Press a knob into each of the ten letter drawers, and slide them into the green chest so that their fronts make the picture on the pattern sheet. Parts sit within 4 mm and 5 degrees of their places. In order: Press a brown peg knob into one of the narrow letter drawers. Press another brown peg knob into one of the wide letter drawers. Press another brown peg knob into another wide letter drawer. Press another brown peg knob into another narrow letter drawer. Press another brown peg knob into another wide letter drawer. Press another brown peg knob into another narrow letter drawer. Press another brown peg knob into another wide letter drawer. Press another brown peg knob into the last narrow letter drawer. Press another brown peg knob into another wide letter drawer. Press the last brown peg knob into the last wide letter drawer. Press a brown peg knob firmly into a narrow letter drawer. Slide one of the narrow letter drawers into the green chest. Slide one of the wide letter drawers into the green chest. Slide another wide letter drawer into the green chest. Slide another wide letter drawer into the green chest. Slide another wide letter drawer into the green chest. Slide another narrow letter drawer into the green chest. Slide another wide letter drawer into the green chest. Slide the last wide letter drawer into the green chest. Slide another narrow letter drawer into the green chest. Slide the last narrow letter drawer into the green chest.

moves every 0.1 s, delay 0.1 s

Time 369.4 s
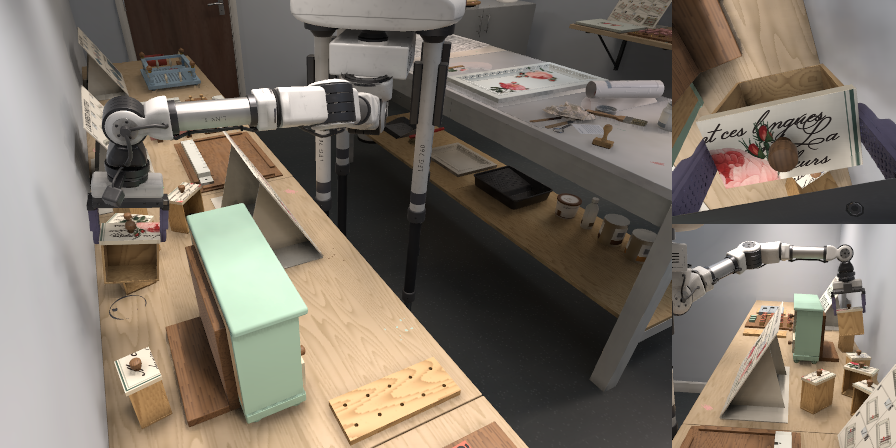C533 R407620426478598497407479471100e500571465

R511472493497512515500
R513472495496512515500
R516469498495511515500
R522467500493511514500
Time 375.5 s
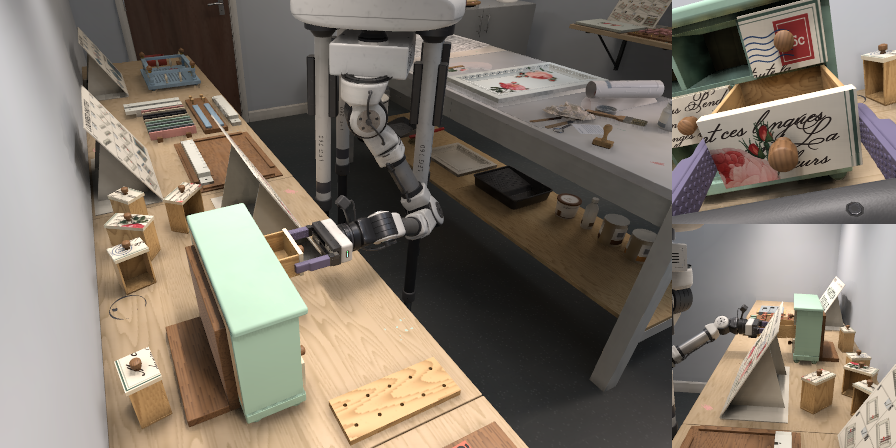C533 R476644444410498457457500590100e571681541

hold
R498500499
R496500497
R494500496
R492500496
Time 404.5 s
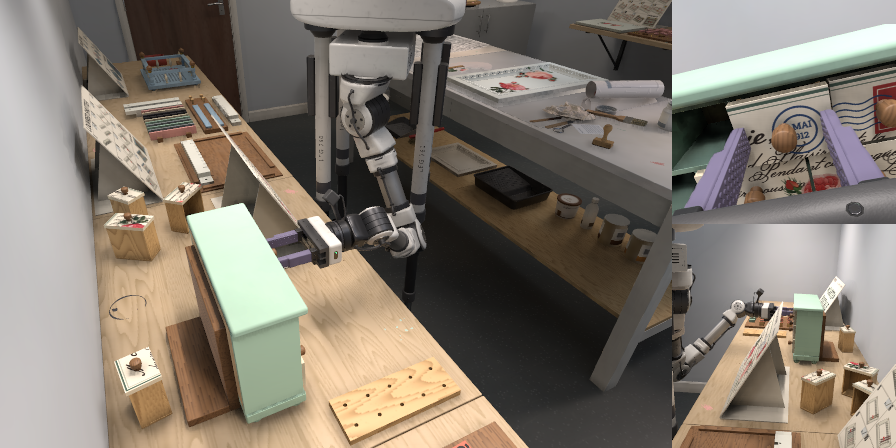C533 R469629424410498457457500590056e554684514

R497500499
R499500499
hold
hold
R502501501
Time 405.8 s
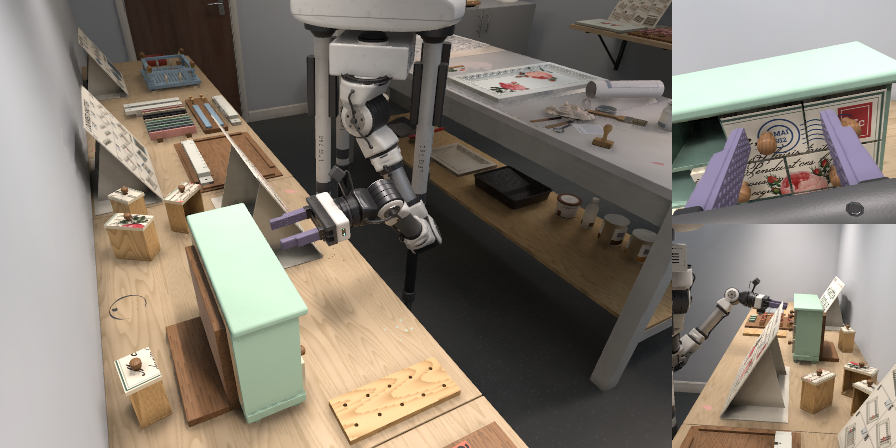C533 R473621432408513463462493592056e565676507

R485474527514506488505
R482476529514504487500
R480478532514503487500
R478480534514503487500
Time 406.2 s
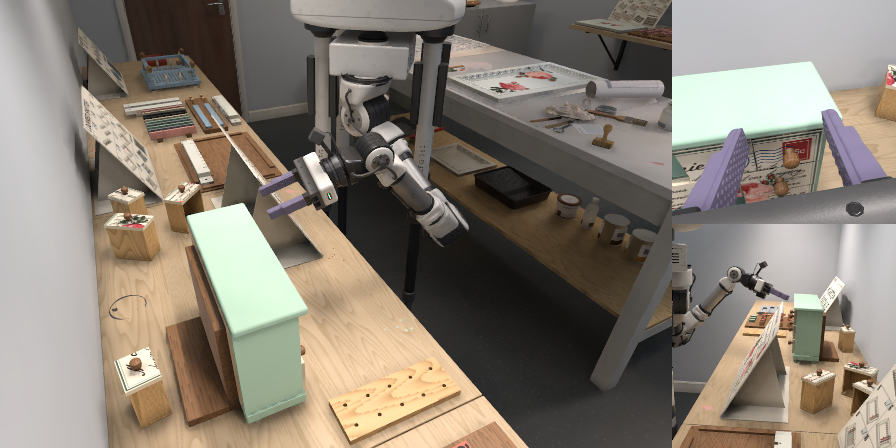C533 R468611442409532474467481593058e574655489

R477484535514502487504
R474489536514500487500
R472493537513499486500
R470495538513498486500
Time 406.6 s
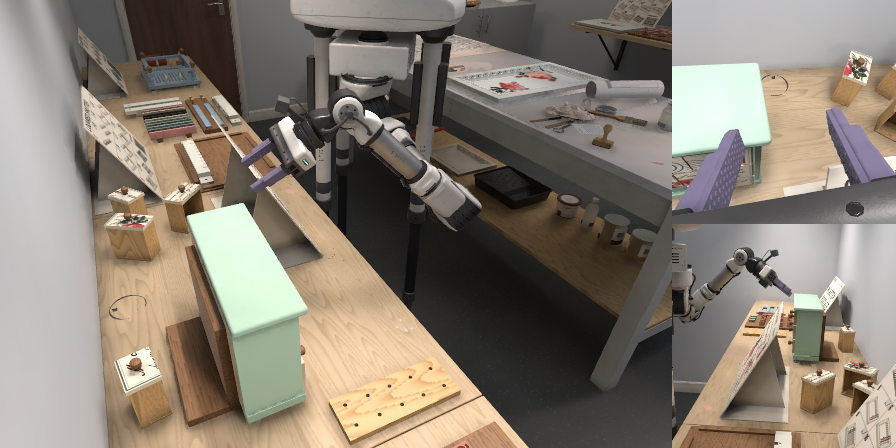C533 R459604456417553485465470589065e571632474

R469497539513497485508
R468501539512496485500
R468504539511495485500
R467508538511493486500
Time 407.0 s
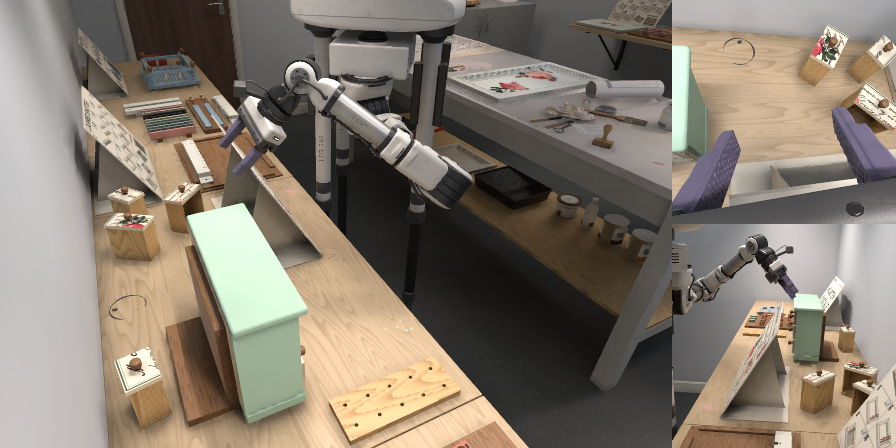C533 R446602472430571494455463581073e558609462

R467511538510492486500
R466513539509491485500
R466514540508491485500
R466515539506490486500e437469501
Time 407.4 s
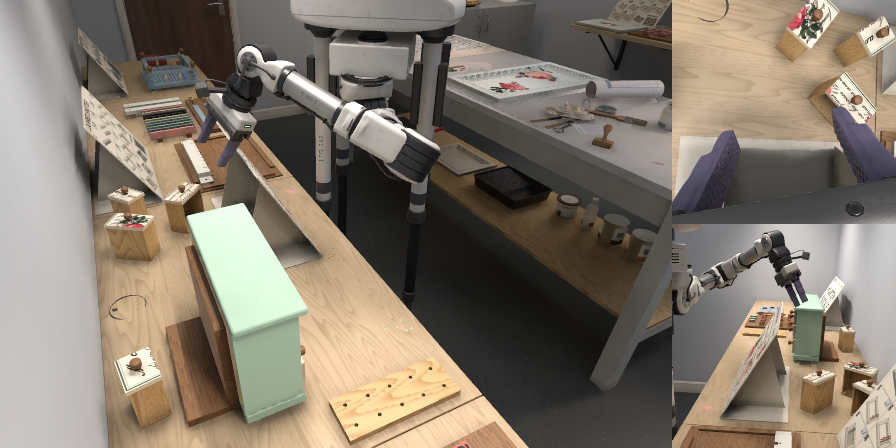C533 R431607490450586500437463568073e537592457

R467516537504488486500
R467517536502487486500
R467519535500487487500
R467520532498486488500
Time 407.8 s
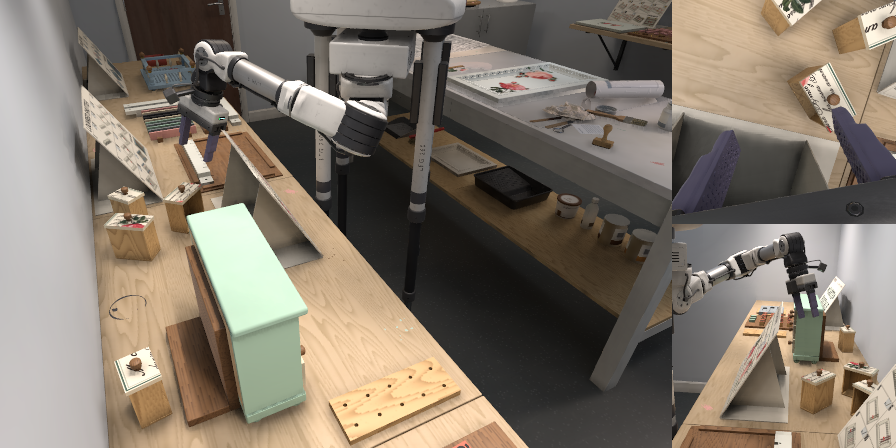C533 R418614506469595499420475554073e511579460

R468521530497486488500
R471527528497486488500e441496527
R475534526497487490500
R482538519497491493500
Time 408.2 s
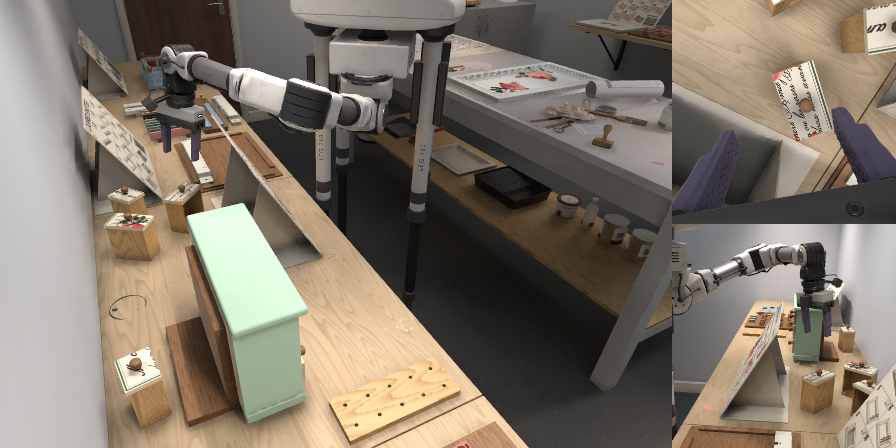C533 R405623518487599491408492538073e485572470

R488537511498494496500
R494533505499497498500
R498529503
R500522501500500500500
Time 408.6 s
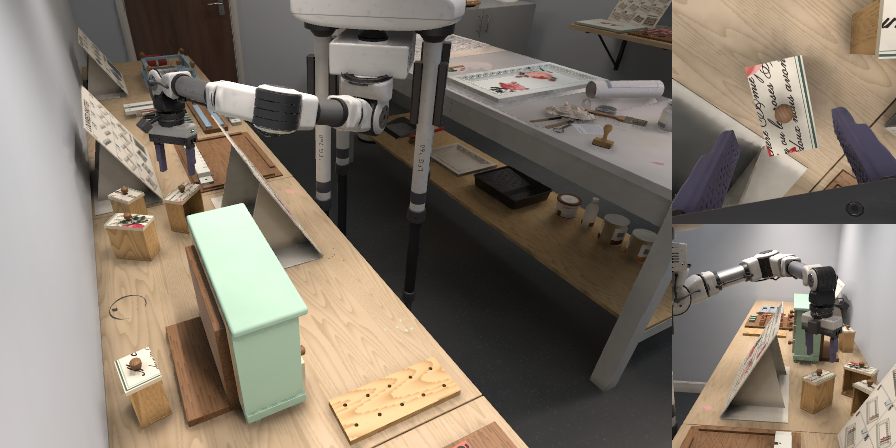C533 R399638524497599487404500528073e473577476

R500516500
R500510499
R501506499
hold
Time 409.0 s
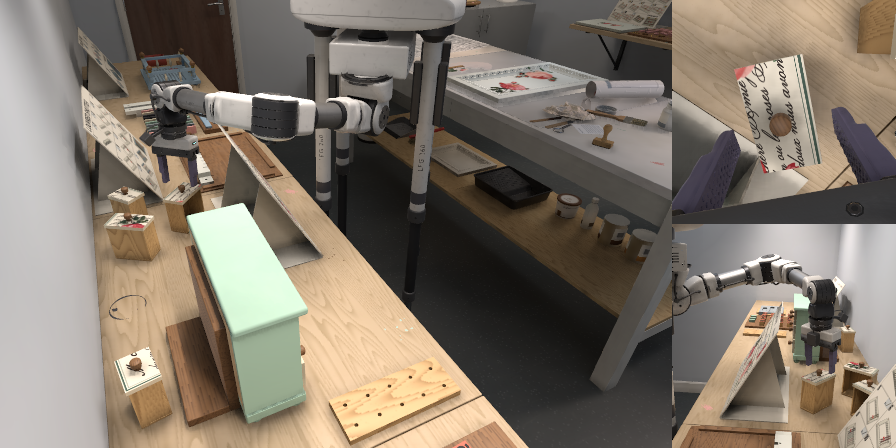C533 R399645524497599487404500528073e472580476

hold
hold
R500502500
R500505499
R501509499
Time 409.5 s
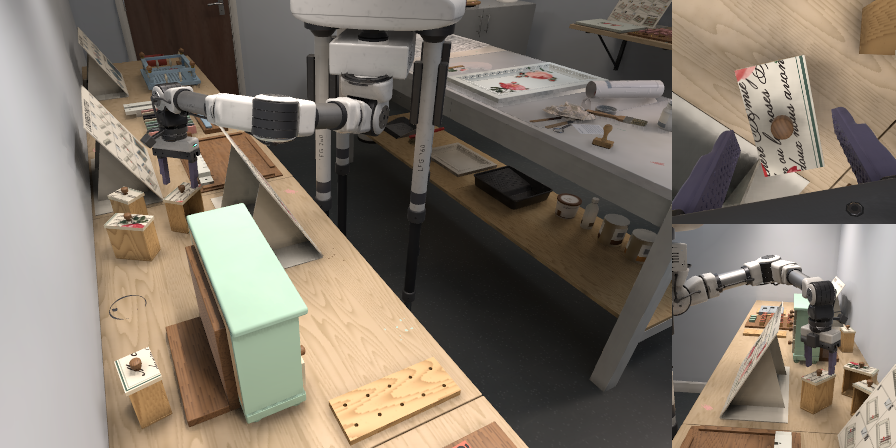C533 R399646524497599487404500528073e472581475

R501511499
R500513500500501500500
R500514500
R500513500
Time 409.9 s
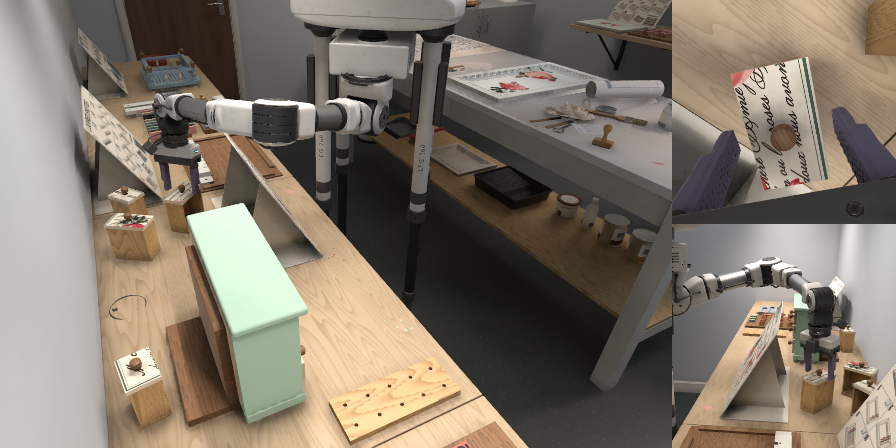C533 R399651524496599487404500529073e472583475

R501511499
R500508499
R499506498
R499504499
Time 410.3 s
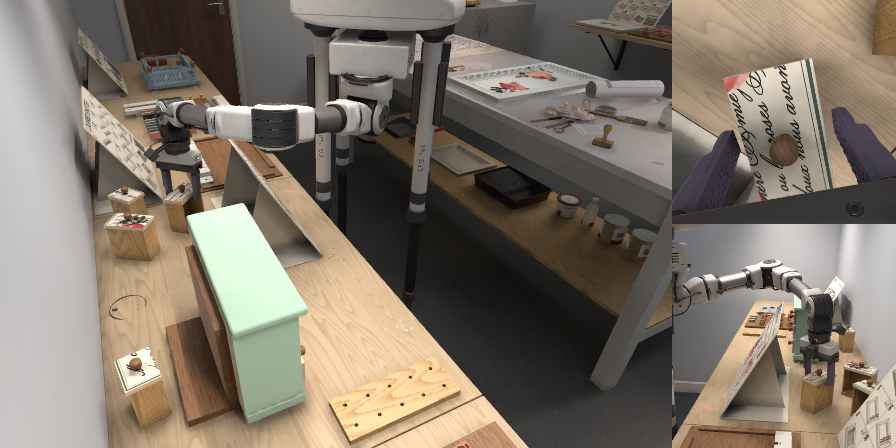C533 R400655523497599487404500529073e472585474

R500503500
hold
hold
R500500499500500500460
R500500499500500500460
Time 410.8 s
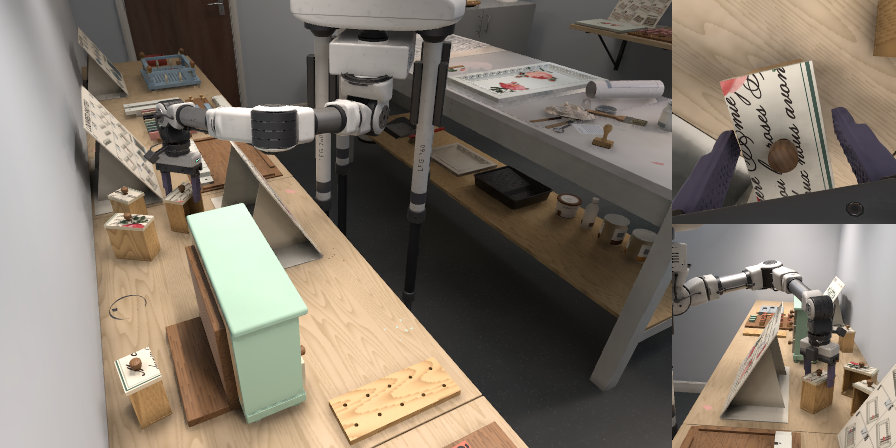C533 R399656523496599487404500529073e471586474

R500500500500500500460
hold
R500500500500500500460
R500500500500500500490
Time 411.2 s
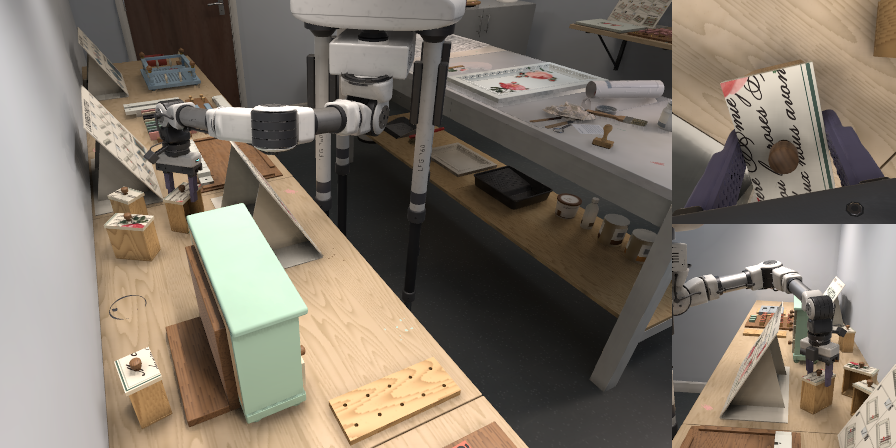C533 R399656523496599487404500529056e471586474

R500500500500500500490
R500500500500500500490
R500499500
R500498500
R500497500
R500495500
R500493500
R500492500
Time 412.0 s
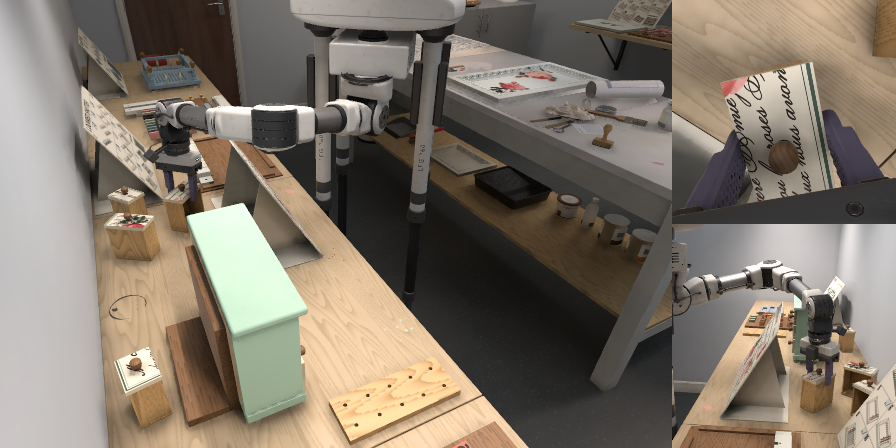C533 R399655523497599487404500529056e472585474

R500490500
R500489500
R499488501
R499488500
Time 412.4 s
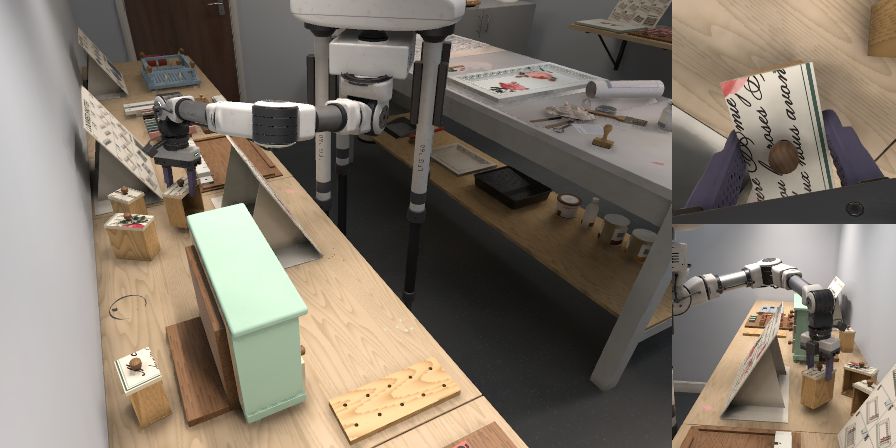C533 R399652523496599487404500529056e472583475

R500489499
R500490499
R500491500
hold
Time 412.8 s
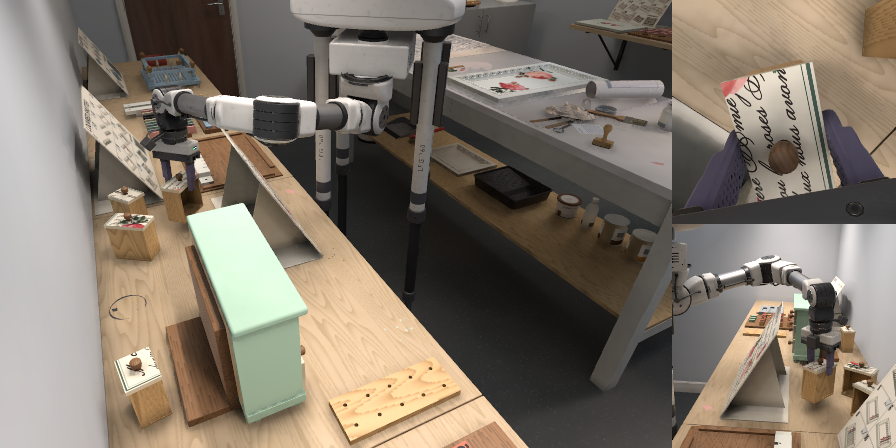C533 R399647523496599487404500529056e473581475

hold
R500500500
hold
R500499500
R500495500e499498500
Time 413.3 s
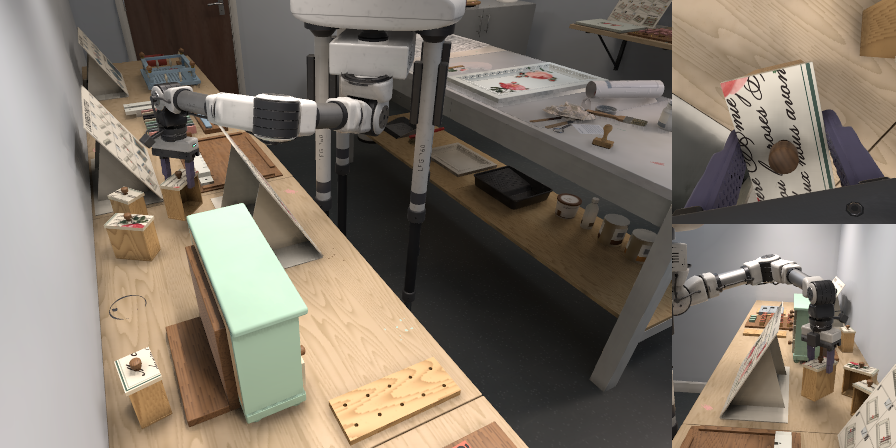C533 R399646523496599487404500529056e473580475

R500488500e499491500
R500483500e499484500
R500485500
Re500492500
